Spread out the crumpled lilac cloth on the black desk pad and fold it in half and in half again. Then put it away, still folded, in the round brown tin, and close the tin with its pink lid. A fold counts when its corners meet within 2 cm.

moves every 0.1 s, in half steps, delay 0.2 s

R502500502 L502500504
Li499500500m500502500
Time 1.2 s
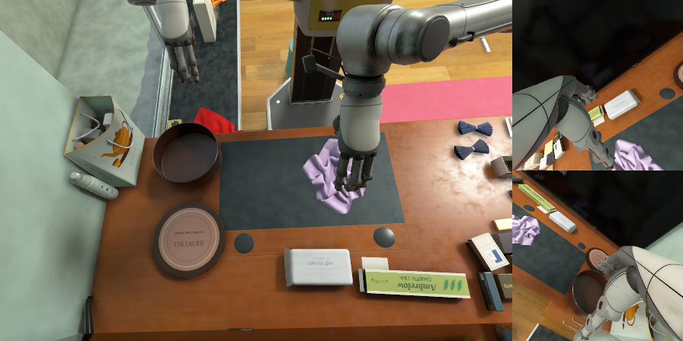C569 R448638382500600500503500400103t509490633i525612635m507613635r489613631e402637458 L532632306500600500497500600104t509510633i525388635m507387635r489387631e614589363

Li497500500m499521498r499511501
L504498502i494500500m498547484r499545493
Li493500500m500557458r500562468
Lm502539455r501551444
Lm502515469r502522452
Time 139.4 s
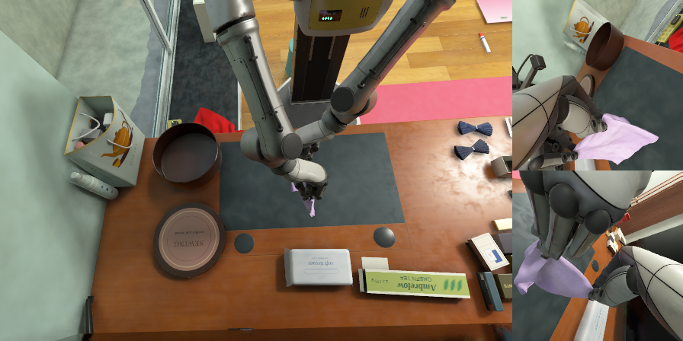C569 R522680300505591459600496504000t517542635i518558636m507548568r489547560e479572372 L520682326498591459600503501000t517460636i518444636m507451567r489453560e586570379

R544460542504500502500t506545475e516466524 L544478540504500500500t504466485i506531484e532474512
R546466546506498502500t506545475e518470522 L544484542504500500500t505462482i507534481e530476512
R546472548506498500500t506545475e522472520 L546490546506500500500t504466485i506531484e528480512
R546476548508500500500t506545475e526474520 L548494546510500500500t505462482i507534481
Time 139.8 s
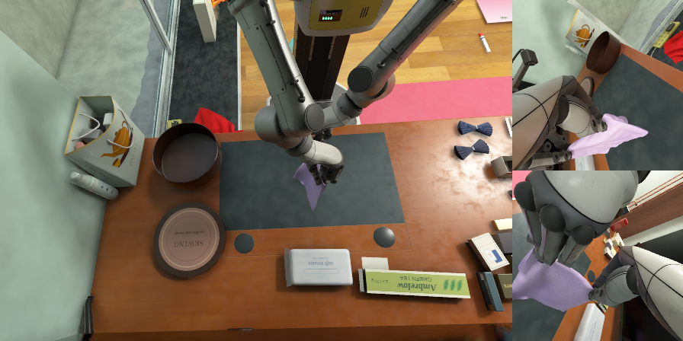C569 R531671308504592461600497504000t517542635i518558636m507548568r489547560e483563378 L528677334498592461600503501000t517460636i518444636m507451567r489453560e597563381

R546482550510500500500t506545475 L546498546512500500500t506459479i508538478
R542486548510500500500t506545475 L542500544510500500500t506455476i509541474
R536488538510500500500t506545475 L536502538510498500500t507453474i510543472
R526492528508500500500t506545475 L526502526t507454474
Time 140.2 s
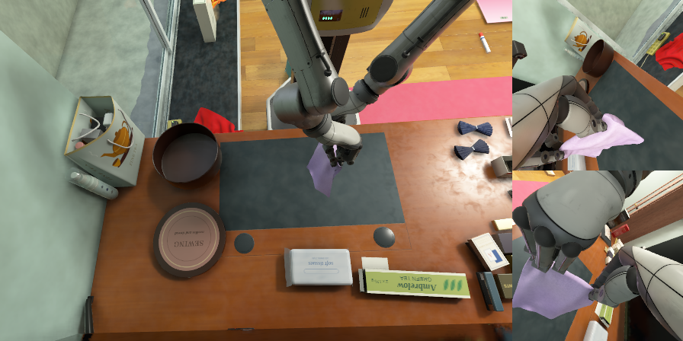C569 R541666319505594466600497505000t517542635i518558636m507548568r489547560e489556383 L538675344498594467600503502000t517460636i518445636m507451567r489453560e607559383

R514496516t506544475 L516502516504500500500t506459479i508538478
Rt506544475 Lt504467485i506531484m500500499r500500499
R502498502t506544475 Lt503475490i504523490
R502498502t506545475 Lt503475490
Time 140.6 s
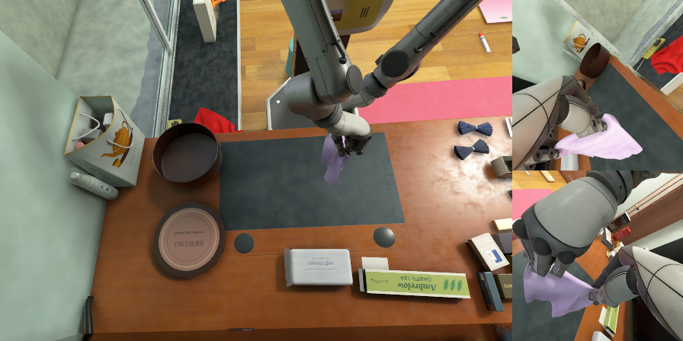C569 R545665324504595470600497504000t517542635i518558636m507548568r489547560e494553386 L543676348498596471600503502000t517460635i518444636m507451567r489453560e613557384

Rt506545475 Lt503475490m500500501r500500501
Rt506544475 Lt503474490
Rt506544475 Lt503474490
Rt506544475 Lt503474490
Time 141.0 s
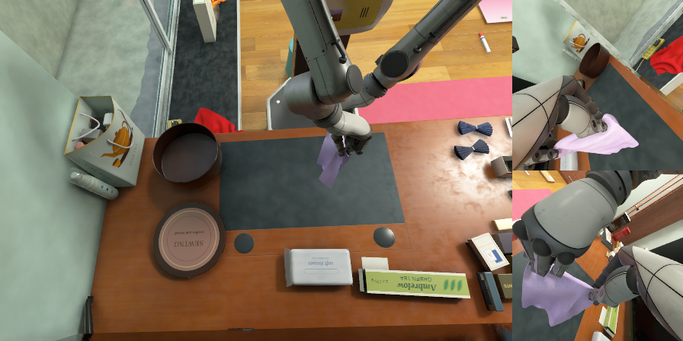C569 R545665324505595471600497504000t517542635i518558636m507548568r489547560e494553386 L543676348498596471600503502000t517460635i518444636m507451567r489453560e612557385

Rt506544475 Lt503474490
Rt506544475 Lt503474490
Rt506544475 Lt503474490
Rt506544475 Lt503474490
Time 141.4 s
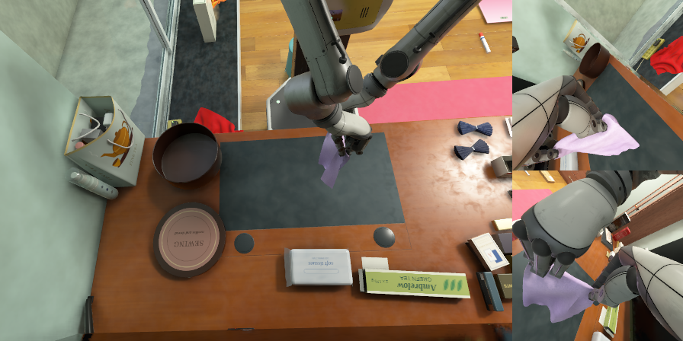C569 R545665324505595471600497504000t517542635i518558636m507548568r489547560e494553386 L543676348498596471600503502000t517460636i518444636m507451567r489453560e612557385

Rt506544475 Lt503474490r500501500
Rt506544475 Lt503474490
Rt506544475 Lt503474490
Rt506544475 Lt503474490
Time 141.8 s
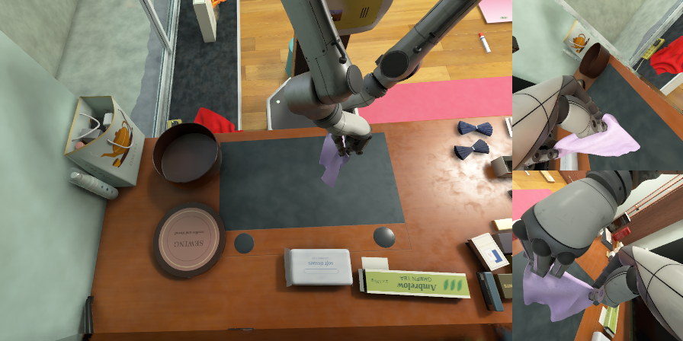C569 R545665324505595471600497504000t517542635i518558636m507548568r489547560e494553386 L543676348498596471600503502000t517460636i518444636m507451567r489453560e612557385

Rt506544475 Lt503474490
Rt506544475 Lt503474490
Rt506544475 Lt503474490
Rt506544475 Lt503474490
Rt506544475 Lt503474490
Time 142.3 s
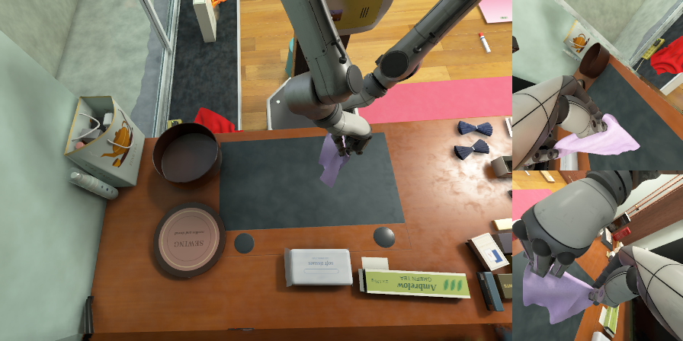C569 R545665324505595471600497504000t517542635i518558636m507548568r489547560e494553386 L543676348498596471600503502000t517460636i518444636m507451567r489454560e612557385

Rt506544475 Lt503474490
Rt506544475 Lt503474490
Rt506544475 Lt503474490
Rt506544475 Lt503474490
Rt506544475 Lt503474490
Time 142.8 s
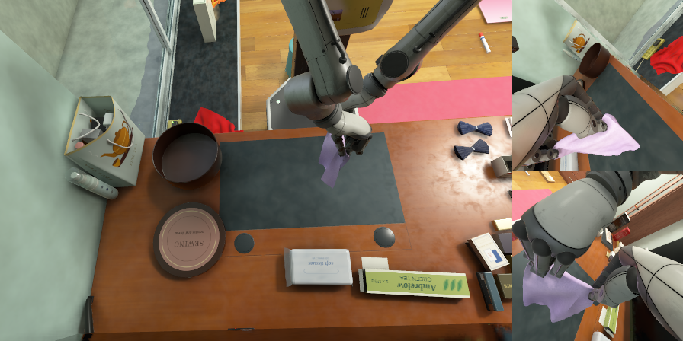C569 R545665324505595471600497504000t517542635i518558636m507548568r489547560e494553386 L543676348498596471600503502000t517460636i518444636m507451567r489454560e612557385

Rt506544475 Lt503474490
Rt506544475 Lt503474490
R506502502500500498500t506544475 L506502504500500496500t503474490
R512504502498500494500t506544475 L512504504498500492500t503474490
R518508504496500488500t506544475 L516508504496500488500t503474490
R524514504496500482500t506544475 L524512506496500484500t503474490
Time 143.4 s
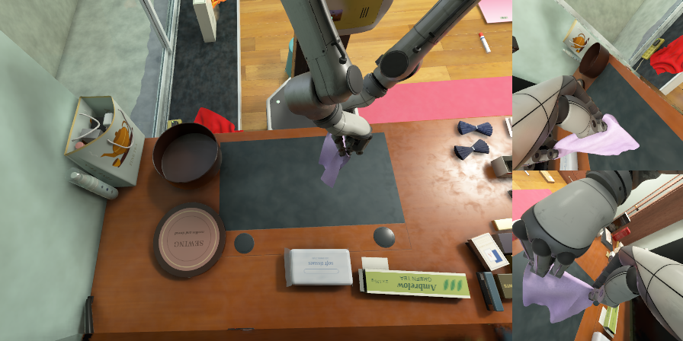C569 R546665324505595471600496504000t517542635i518558636m507548568r489547560e494553386 L543676348499596471600502502000t517460636i518444636m507451567r489454560e610556385

R524522502496500480500t506544475 L526518504496500482500t503474490
R520528500496500482500t506544475 L522524502496502482500t503473490
R512532498496500488500t506544475 L512528502496500488500t503474490
R500532496t506544475 L500528500498500494500t503474490i504522490
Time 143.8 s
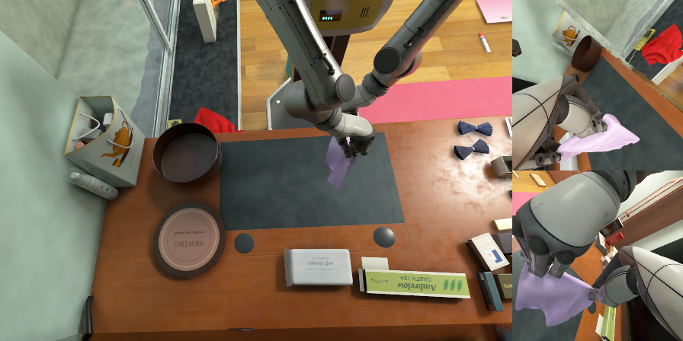C569 R550668324516593468599485504000t517542635i518558636m507548568r489547560e483560380 L548678349509594468600491502000t517460636i518444636m507451567r489454560e602554389

R490530492t506544475 L490526496t503474490
R478526490500500498500t506544475 L480524494t503474490
R470522490t506544475 L470518492t503474490
R466518488t506544475 L466514490498498502500t503474490
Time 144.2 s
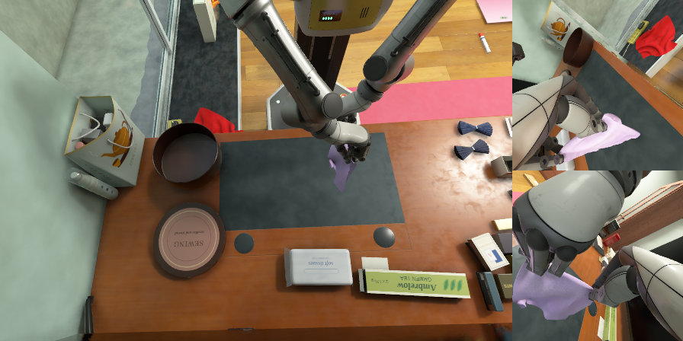C569 R551675322520592466598480505000t517542635i518558636m507548568r489547560e476569375 L548684348515593467599485502000t517460636i518444636m507451567r489454560e598557387

R464516486498500502500t506544475 L464512488t503474490
R466516484t506544475 L466510486498496504500t503473489i504524489
R464516484498502502500t506544475 L464508486496494506500t503474490i504523490
R464516482496502502500t506544475 L464510486496496506500t503474490
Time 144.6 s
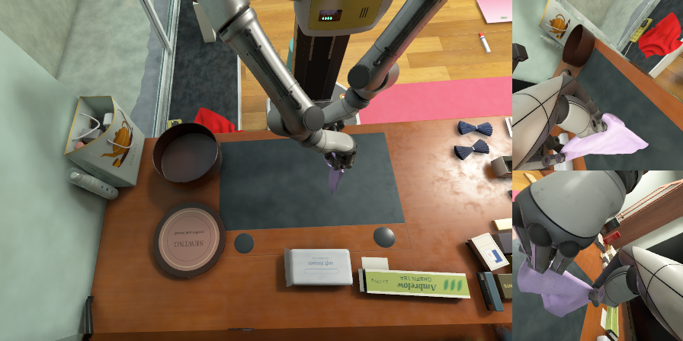C569 R543679319521592466598480505000t517542635i518558636m507548568r489547560e471573374 L541688345515593466599485503000t517460636i518444636m507451567r489454560e591561385

R466518482496500504500t506544475 L466512486494496506500t503472489i504526488
R466520484496500504500t506544475 L468512488492494506500t504469487i505528486
R472520484494502504500t506544475 L472512488492494506500t503472489i504526488
R476520486494502504500t506544475 L476512488492496506500t504467486i505530485
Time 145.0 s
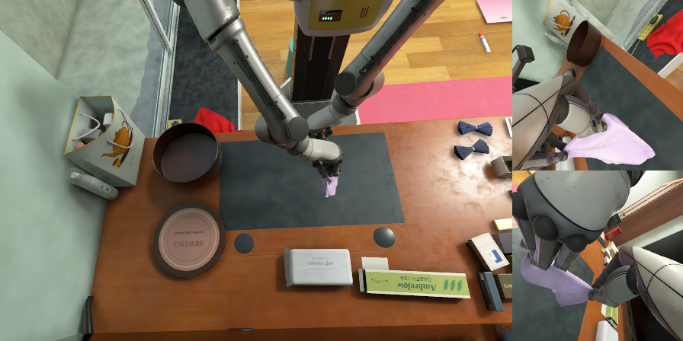C569 R535683315519591464598481505000t517542635i518558636m507548568r489547560e468576373 L532690341513593464599489507000t517460635i519444636m507451567r489454560e590566381

R480516492496500504500t506544475 L482510492494498506500t505463483i507533482
R488510496496500502500t506544475 L490506496496498504500t505459480i507537478
R496504498t506544475 L496502500t505463483i507534482
Rt506544475 L500502502498500502500t504471488i505526488m500500499r500499499
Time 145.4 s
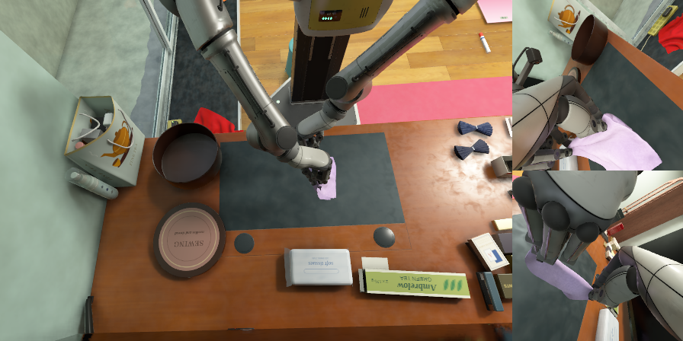C569 R528688312516590461599484505000t517542635i518558636m507548568r489547560e464580373 L526693338510591460599494511000t517460635i518445636m507451567r489454560e596576372

Rt506544475 Lt503475490i504522490
Rt506544475 Lt503474490
Rt506544475 Lt503474490m500500501r500500501
Rt506544475 Lt503474490
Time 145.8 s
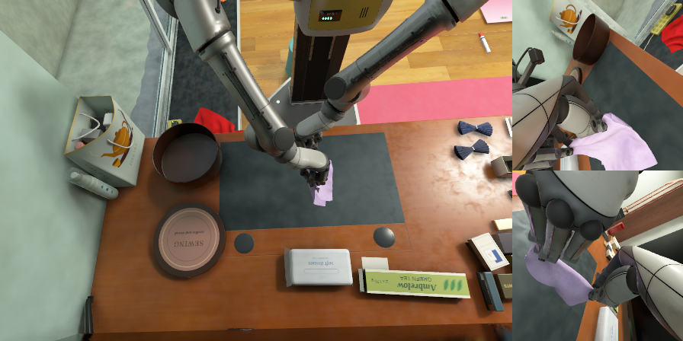C569 R528688311516590460599484505000t517542635i518558636m507548568r489547560e464580373 L525693337510591459599495511000t517460636i518445636m507451567r489453559e598577371

Rt506544475 Lt503474490
Rt506544475 Lt503474490
Rt506544475 L502500502t503474490
R498502500t506544475 L496502502t503474490
R490508498498500502500t506544475 L492506500498498502500t503474490
R482516494496500504500t506544475 L484512496496498504500t503474490
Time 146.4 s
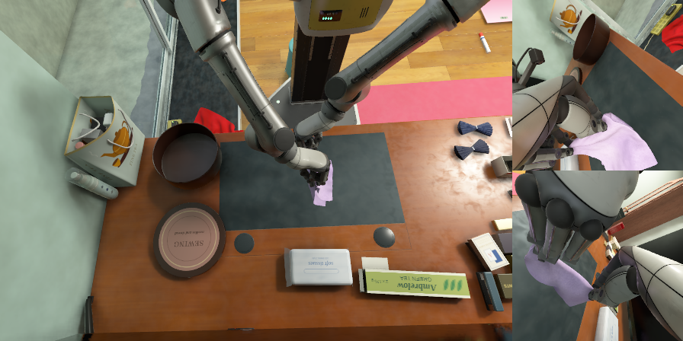C569 R528688311516590460599484505000t517542635i518558636m507548568r489547560e464580372 L525693337509591459599495511000t517460635i518444636m507451567r489453560e598577371

R478524490t506544475 L478518492496498506500t503474490
R472528488496502504500t506544475 L472522490496496506500t503474490
R466532488494502506500t506544475e488526492 L468524488494496508500t504472489i505525489
R466534488494500506500t506544475e490528490 L468526490494496510500t504472489
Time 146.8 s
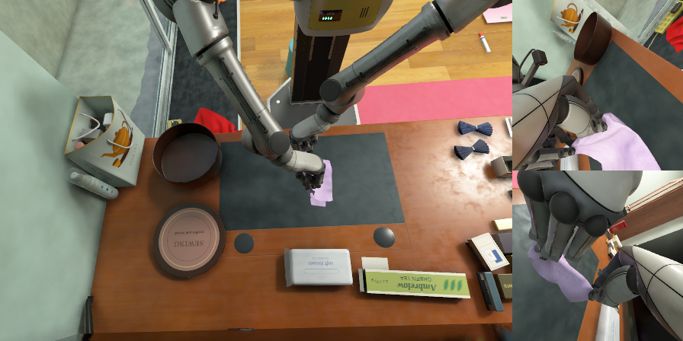C569 R524692309515590458599486505000t517542635i518558636m507548568r489547560e462583372 L521695336508590458599497513000t517460635i518444636m507451567r489453560e598582368

R468536490496500506500t506544475e486532490 L468530492494494510500t504468487i506529486
R468536490496500506500t506544475 L468532494494494510500t505463484i507532483
R468536494496500506500t506544475 L468532494494494510500t506459480i508536479
R472534496496502506500t506544475 L470530496496494510500t506456477i508539476
